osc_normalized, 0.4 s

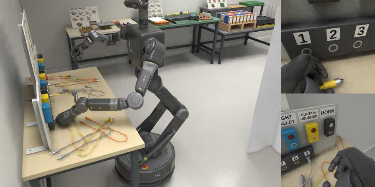R 429 -304 236, 43 36 -83, 64 -77 0, 12, tips 17 28 106, 17 66 108, 6 44 74, -10 40 66, -21 39 60. L 597 135 -2, 6 -55 -83, -99 -11 1, 12, tips 17 -28 106, 17 -66 108, 6 -44 75, -10 -40 66, -22 -39 60. Base. Camera 607 1485 880, -32 -82 -48, -93 37 -2

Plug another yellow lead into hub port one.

[-0.003, -0.001, 0.001, 0.000, 0.000, 0.000, 0.74, 0.000, 0.000, 0.000, 0.000, 0.000, 0.000, 0.000, 0.000, 0.000, 0.000, 0.000, 0.000, 0.000, 0.000, 0.000, -0.001, -0.002, -0.017, 0.000, 0.000, 0.000, 0.75, 0.000, 0.000, 0.000, 0.000, 0.000, 0.000, 0.000, 0.000, 0.000, 0.000, 0.000, 0.000, 0.000, 0.000, 0.000, 0.000, 0.000, 0.000]
